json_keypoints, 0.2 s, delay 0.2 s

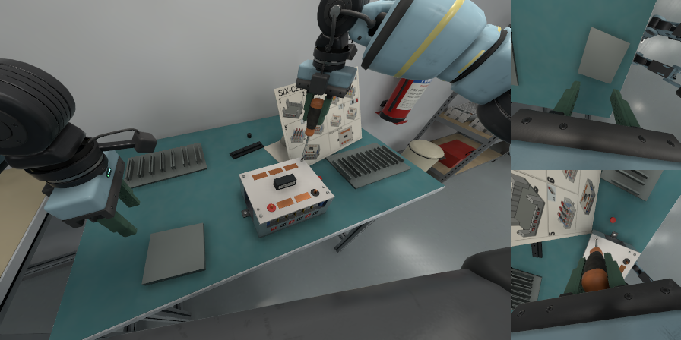R 562 -225 247, 1 -1 -100, -68 -74 0, 29. L 371 195 193, -1 0 -100, -98 -21 1, 52. Base. Head -9 47. Camera 183 -12 480, 67 -10 -73, -15 -99 0
{"right": {"points": [560.9, -223.5, 367.4, 578.8, -207.0, 247.3, 545.8, -243.0, 247.4]}, "left": {"points": [371.8, 194.8, 313.2, 335.5, 187.5, 193.5, 406.3, 202.5, 193.0]}, "base": [0.0, 0.0, 0.000], "head": [-0.151, 0.821]}

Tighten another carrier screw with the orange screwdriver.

{"right": {"points": [561.8, -224.0, 360.3, 571.4, -226.8, 240.3, 551.5, -225.2, 240.3]}, "left": {"points": [372.6, 194.4, 312.3, 336.1, 187.1, 192.7, 406.8, 202.1, 192.0]}, "base": [0.0, 0.1, 0.000]}
